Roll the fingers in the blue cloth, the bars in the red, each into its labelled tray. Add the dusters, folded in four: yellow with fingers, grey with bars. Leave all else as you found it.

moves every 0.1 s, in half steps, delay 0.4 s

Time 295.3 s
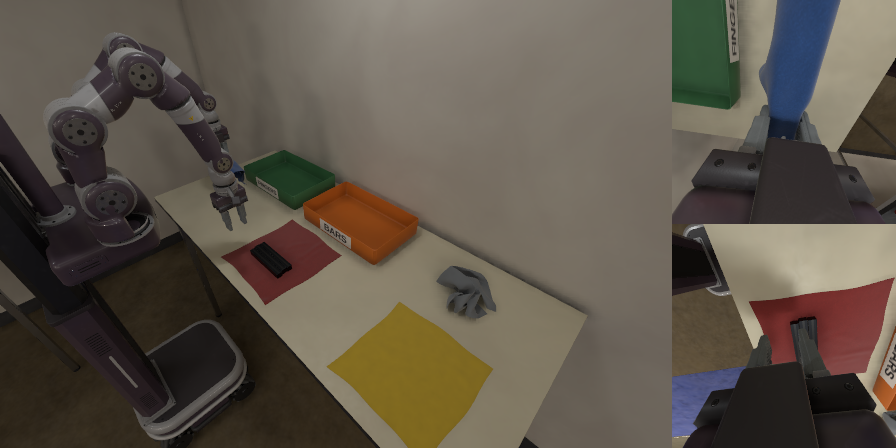C539 R416661452500600500572500569040e394541432 L380650544500600500428500431039e342543512

B509494500
B509494500
B509495500
B509495500
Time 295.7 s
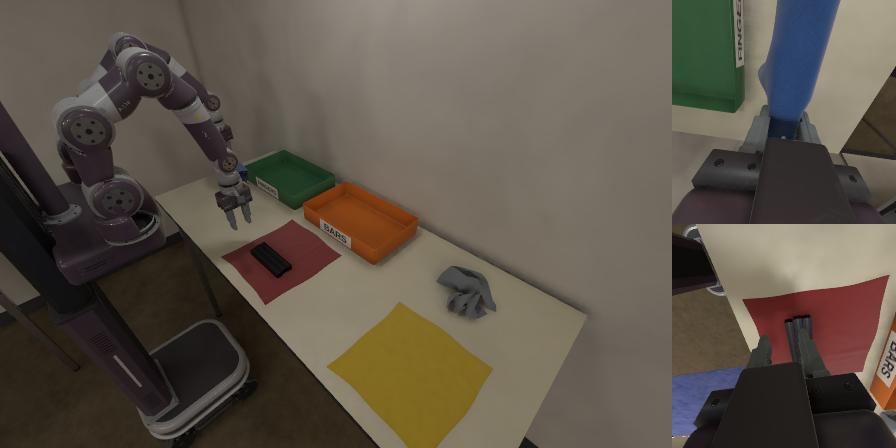C539 R419661453500600500572500569040e397541432 L383650545500600500428500431039e346543512

B508495500
B507495500
B506496500
B505497500
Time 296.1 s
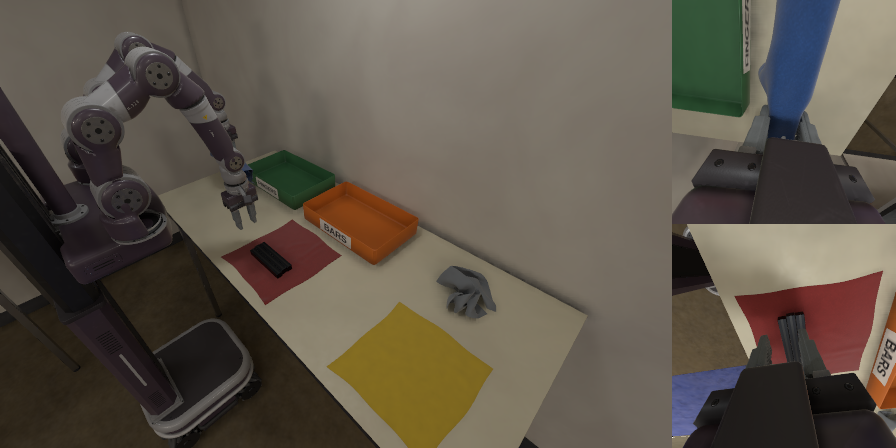C539 R424661453500600500572500569040e401541433 L388650546500600500428500431039e350543513

B504497500
B503498500
hold
B501500500
